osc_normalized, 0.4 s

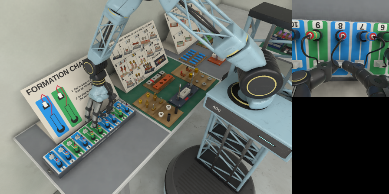R 419 -506 59, 5 16 -99, 99 9 7, 5, tips 0 -16 174, 30 94 176, 0 13 178, -30 95 176. Base. Camera 779 184 915, -48 -52 -70, -74 67 1

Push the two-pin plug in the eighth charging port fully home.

[-0.002, 0.006, 0.031, 0.000, 0.000, 0.000, 1.00, 0.000, 0.000, 0.000, 0.000, 0.000, 0.000, 0.000, 0.000, 0.000, 0.000, 0.000, 0.000, 0.000, 0.000, 0.000]
